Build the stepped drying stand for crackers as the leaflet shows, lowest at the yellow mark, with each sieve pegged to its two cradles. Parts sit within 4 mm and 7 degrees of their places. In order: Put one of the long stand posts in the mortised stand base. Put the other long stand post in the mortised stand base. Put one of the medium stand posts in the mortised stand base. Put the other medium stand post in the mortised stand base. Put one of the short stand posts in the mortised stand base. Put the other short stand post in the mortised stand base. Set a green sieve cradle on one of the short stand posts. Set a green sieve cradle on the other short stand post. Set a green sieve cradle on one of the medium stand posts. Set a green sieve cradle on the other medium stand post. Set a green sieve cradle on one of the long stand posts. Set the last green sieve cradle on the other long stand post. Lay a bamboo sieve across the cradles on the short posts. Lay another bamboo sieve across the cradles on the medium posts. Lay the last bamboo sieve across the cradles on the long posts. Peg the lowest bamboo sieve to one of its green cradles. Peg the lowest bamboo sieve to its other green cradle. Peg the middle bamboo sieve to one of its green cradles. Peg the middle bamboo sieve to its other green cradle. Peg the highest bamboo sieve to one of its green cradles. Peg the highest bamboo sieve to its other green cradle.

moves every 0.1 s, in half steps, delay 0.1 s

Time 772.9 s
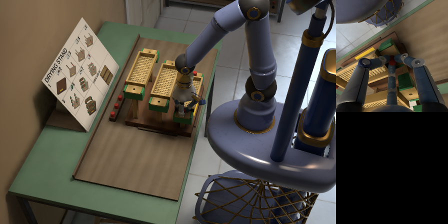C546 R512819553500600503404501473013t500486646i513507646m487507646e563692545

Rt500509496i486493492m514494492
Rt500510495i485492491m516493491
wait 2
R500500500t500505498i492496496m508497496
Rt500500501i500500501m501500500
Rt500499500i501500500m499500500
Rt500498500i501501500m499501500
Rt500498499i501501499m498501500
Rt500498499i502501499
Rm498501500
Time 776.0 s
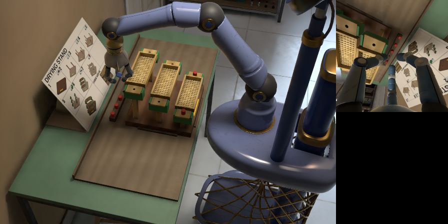C546 R447787567499599511407495536026t500480646i518510646m482511647e527710552

R453590509505524507500
R473602504503524508500
R493606500503524508500
R503604498505524507500
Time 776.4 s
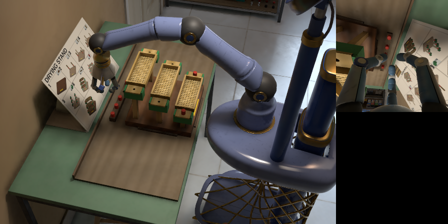C546 R436806570499599514415492552026t500480646i518510646m482511647e515722552

R510596497503522505500
R513582498502518506500
R510562497501512504500
R508542497501508502500
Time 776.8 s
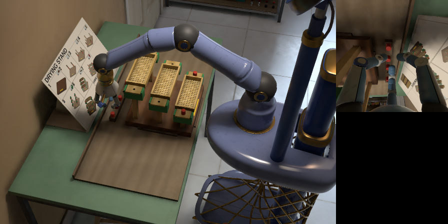C546 R438827569498599517425487565026t500480646i518510646m482511647e511727551

R504522499
R503508500501502502500
hold
hold
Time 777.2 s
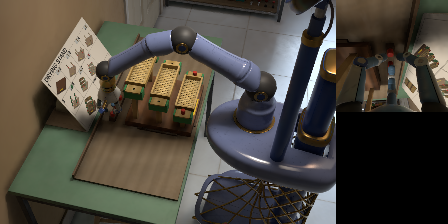C546 R439833569498598518428486568026t500480646i518510646m482511647e510729550

hold
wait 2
R500510500
R499522498497498500500
R499524498
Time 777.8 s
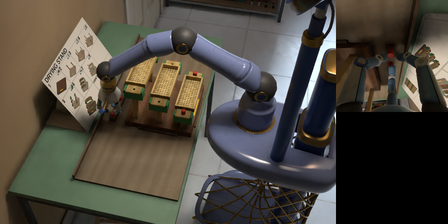C546 R439834569497598518428486568026t500480646i518510646m482511647e510729550

R500520500
R501514502
R501512502
hold
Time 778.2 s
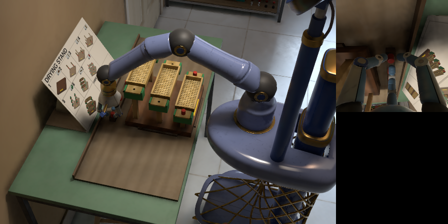C546 R439838569498599516428487568026t500480646i518510646m482511647e508731550

R500502500
Rt500502500i498499500m502499500
Rt500504500i496498500m504497500
hold
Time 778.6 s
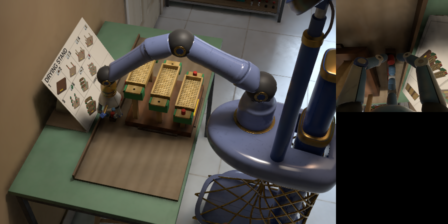C546 R439839569498599516428487568024t500481646i518510646m482510647e508732550

Rt500504500i496498500m504497500
Rt500504500i496498500m505498500
Rt500499500i496498500m502499500
Ri496498500m500500499
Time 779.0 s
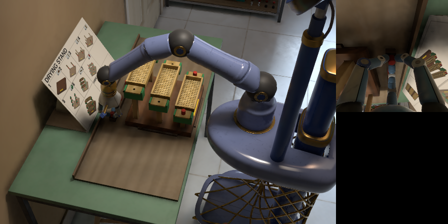C546 R439839569498599516428487568016t500484647i514507647m486508647e508732550

Rt500503499i497498498m505497497
Rt500509497i493496496m510494495
Rt500511496i491495495m512493494
Ri491495495
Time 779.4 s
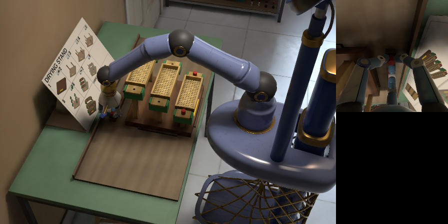C546 R439839569498599516428487568013t500484646i512507646m487508646e508732550

Rm510493495
hold
R500496500
R500474500
R498448501500502500500
R494422502498514501500
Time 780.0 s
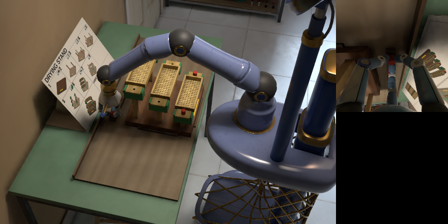C546 R439837569498599516428487568013t500485646i512507646m488508647e509731550

R491404501498524501500t500510495i490493494m511491493e521472505
R496396501496528501500t500511495i489492493m512490493e522472504
R504396502496530501500t500512494i487492492m513489492e523470498
R513396498496530501500i488492492
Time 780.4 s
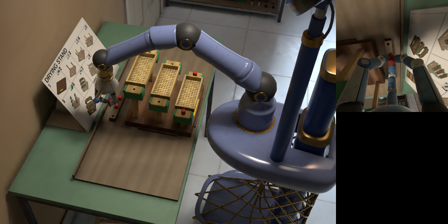C546 R437817569499599515439487578013t500485646i512506646m488507646e513724551

R527400496497530500500t500513494
R543406494497530500500
R556414489497530500500
R571426486497532500500
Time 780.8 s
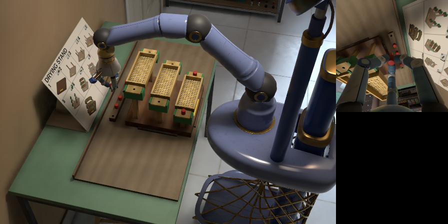C546 R443795568501599513458489590012t500485646i511506645m488507646e522714549

R583438485497532500500
R591452482496530498500
R597464481496530498500
R599482481498530497500
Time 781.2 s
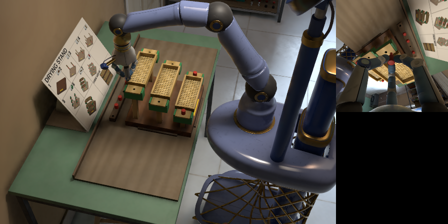C546 R460781565502599510481491598012t500484647i511506645m487507646e538702546

R599502481498530497500
R586536483498530497500i489492493
R570564487498530497500
R545576490498528497500
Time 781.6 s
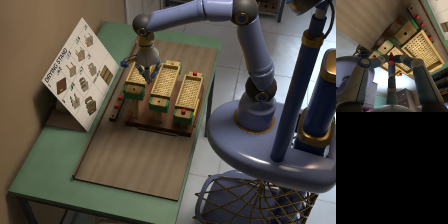C546 R481782560504600508503492600012t500484647i511506645m487507646e555694543

R523574494497524500500
R509562499497518500500
R506544501500512500500
R503522500500506500500
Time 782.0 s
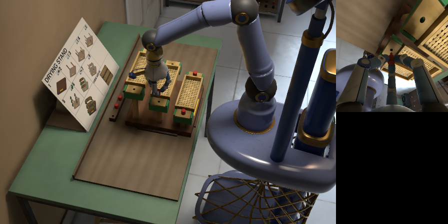C546 R487798559507600505522494597012t500484647i511506645m487506646e553695543

Rt500511494i492493495m510491494
Rt500510495i495494496m508492495
Ri495494497
Rt500511495
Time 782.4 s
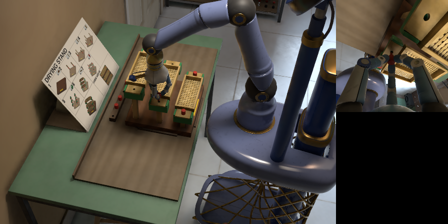C546 R488800559507600505524494597013t500484646i512506646m487506646e552695543

hold
hold
R498502501500500497500
R500504503500500493500
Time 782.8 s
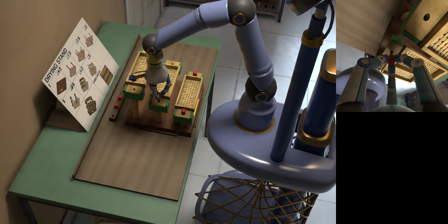C546 R488800559507600505524494597013t500484646i512506646m487506646e552695543

R500506503499500491500
R500508503
R498510501
R500510500
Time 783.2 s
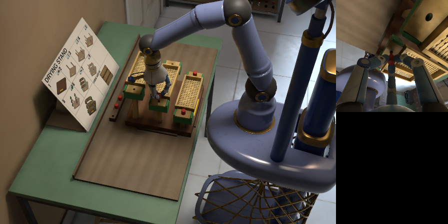C546 R488802559511599504524493597013t500484646i512506646m487506646e549696544

R502508499
R500508500
R500510500
R500510500
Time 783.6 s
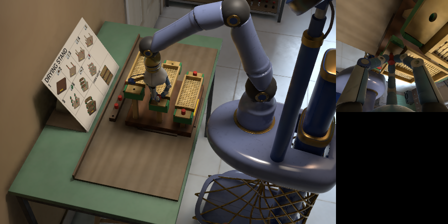C546 R488804559511599504524493597013t500484646i512506646m487506646e548697544

R500510500
R500510500
R500510500
R500508500
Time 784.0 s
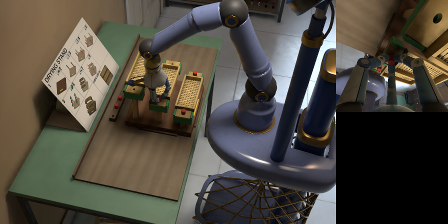C546 R488806559511599504524493597013t500484646i512506646m487506646e547697544

R500506500t500512494m507493496
hold
Rm508492495
Rt500513493i492492495m510491494
Rt500514493i491491494m511490493
Ri490491494m512490493
hold
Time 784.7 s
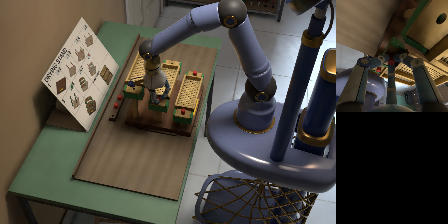C546 R488807559511599504524493597013t500485646i512506646m487506647e546698544

Rt500507497i495496497m506495497
Rt500500499i500500501m500500501
R500500500t500499500i501501500m499500500
Rt500499500i502501500m499501500
Rt500498500i502501499m498501499
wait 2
Ri502501500m498501500
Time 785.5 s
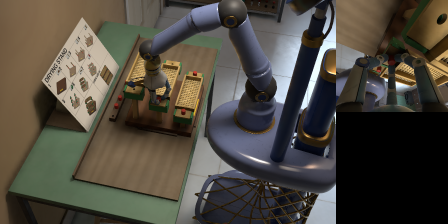C546 R488808559511599504524493597018t500482646i514507646m485508647e546698544

Ri502502501m498502500
R501484502
R501458502m500501500
R494434509498500501500
R485414520496500501500t500499500
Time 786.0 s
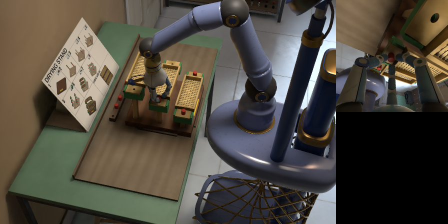C546 R488803559511599504524493597022t500481646i516509646m483510647e548696544

R472414540496500501500t500498500i502501500m499501500
R456428558494500502500
R446450573494500502500
R439468583494500502500i501501500
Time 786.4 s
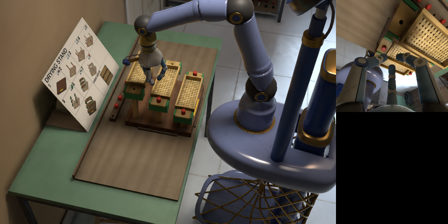C546 R482786567510600501524497597024t500480646i518510646m483510647e550696546

R436480587496500501500
R434490586496500501500
R435500588495500503500
R436508590495500503500
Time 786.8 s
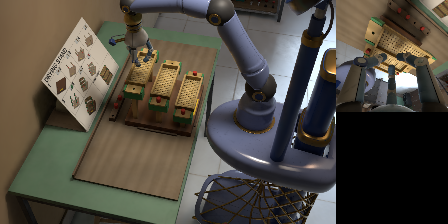C546 R468780586509600496524501597026t500479646i518510646m482511647e536704555

R438520588495502503500
R438534586495502503500
R446552580495500503500
R457572570495500503500
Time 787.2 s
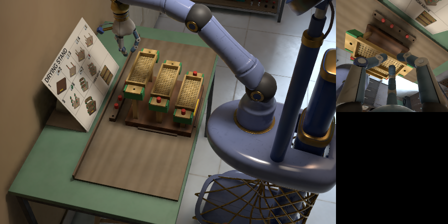C546 R454784605507599492525506597026t500479646i518511647m482511647e520722569

R469588556496500505500
R482600540496500505500
R496606525495500503500
R505610514495500503500
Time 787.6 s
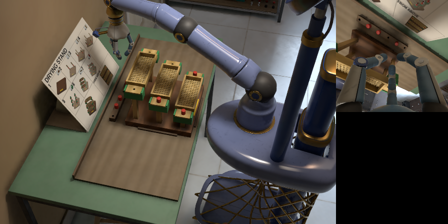C546 R448802617506599488524510596026t500479646i518511647m482511647e513742580

R511604505495500503500
R512592499495500503500
R510574497
R509556499
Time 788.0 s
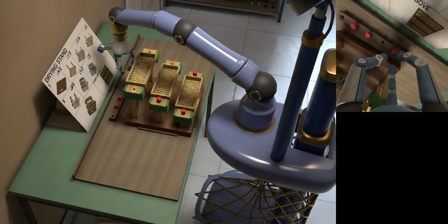C546 R450824618504599484524515596026t500479646i518511647m482511647e513746582

R506534498498500501500
R504514499
hold
hold
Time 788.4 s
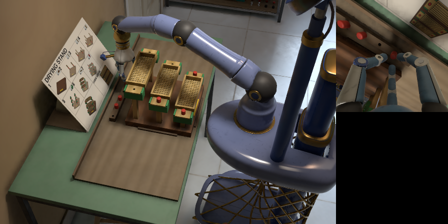C546 R451833618504598482524516596026t500479646i518511647m482511647e513747583

hold
hold
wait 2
R498512501
R498524501501502502500
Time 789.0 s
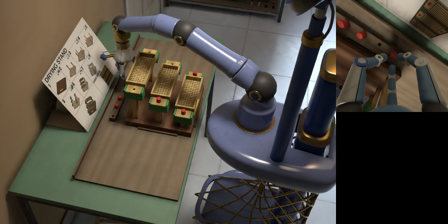C546 R451833618503598483524516596026t500479646i518511647m482511647e513747583

R498526501
R500520500
R500516500
R500514500
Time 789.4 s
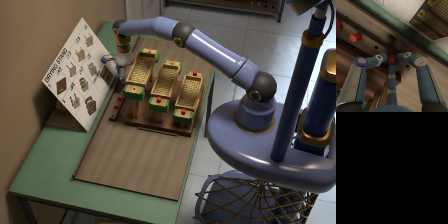C546 R451838618503598483525516596026t500479646i518511647m482511647e512749584

hold
hold
Rt500502500i498499500m502498500
Rt500504500i496498500m504497500
R500500500m504497500
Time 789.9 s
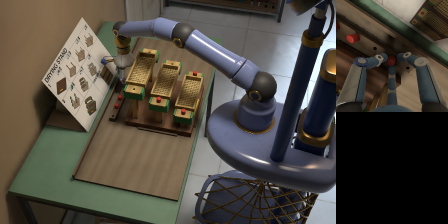C546 R451840618503599483525516596024t500480646i518510647m483510647e512750584

Rt500504500i496498500m505498500
Rt500504500i496497500m505498500
Rt500499500i496497500m501500500
Ri496497500m500500499
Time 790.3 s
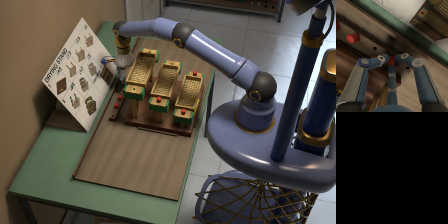C546 R451840618503599483525516596016t500484647i513508647m486508648e512750584

Rt500503499i498499499m505497498
Rt500508497i493496495m510494495
Rt500511496i490495494m513492494
hold
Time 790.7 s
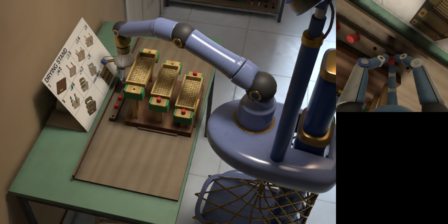C546 R451840618503599483525516596013t500484646i512506646m487508647e512750584

hold
R500474500m512492493
R500446500
R493420500502510499500
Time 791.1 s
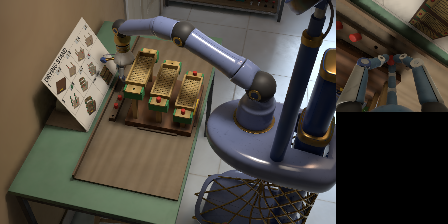C546 R451836618502599483525516596013t500485646i511506646m488508647e512749583

R487404502503522498500
R487398502503526498500t500510495i489494494m513490492
R490396503502526496500t500511495i488493493m514490491
R497396502502526496500t500512494i486493492m516489490
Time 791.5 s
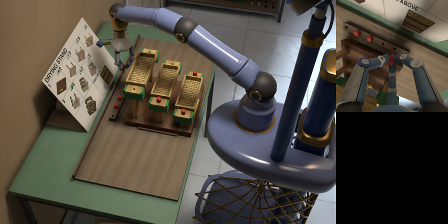C546 R448815619501599485540513591012t500485646i511506646m488508647e514742581

R506398501503526498500
R522400499503528498500i487493492
R536404499502528499500
R555414498502526499500
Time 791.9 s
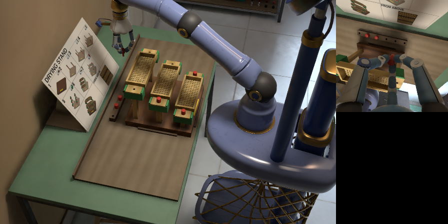C546 R451792619500599488558510581012t500485646i511506646m488508647e516735579

R573426495502526499500
R586442493503526498500
R595458492502526496500
R600474493500526497500
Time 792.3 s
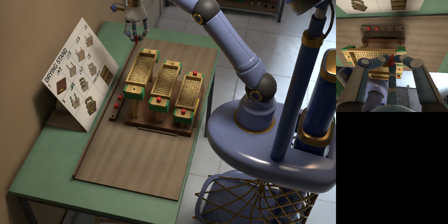C546 R467777618497599490573509568012t500485646i511506646m488508647e529715572

R603488493502526499500
R602508492502526499500
R597528492502528496500
R580554495502528496500
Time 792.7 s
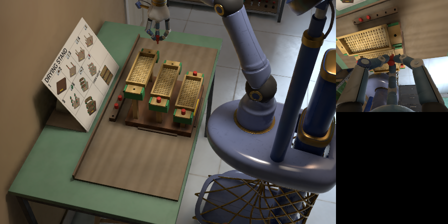C546 R490777616495600492586508551012t500485646i511506646m488508647e546701563

R561574496502526499500
R539580497502522499500
R520574498502520499500i488494493m516488490
R509560499500516500500
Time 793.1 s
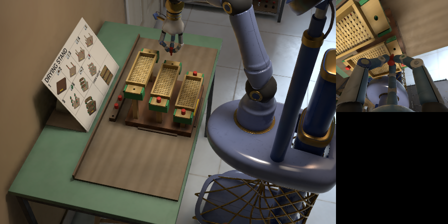C546 R501793615495600494594507534012t500485646i511506646m488508647e552697560

R504542499500510500500
R503522500
Rt500509496i492496496m511491493
hold
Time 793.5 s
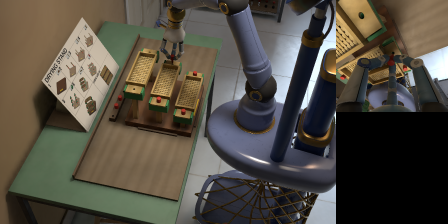C546 R502800615495600494596507528012t500485646i511506646m488508647e549699561

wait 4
R498502501
R500504503497502502500
R501506502495502503500
R502506503495500503500
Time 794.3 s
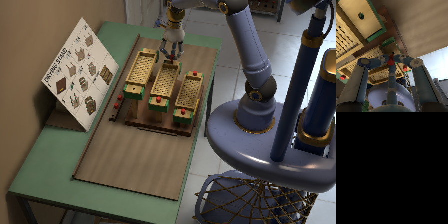C546 R502801615494600493596508527012t500485646i511506646m488508647e549699562

R501508502
R501510502i493496497m511490493
R500510500
R500510500
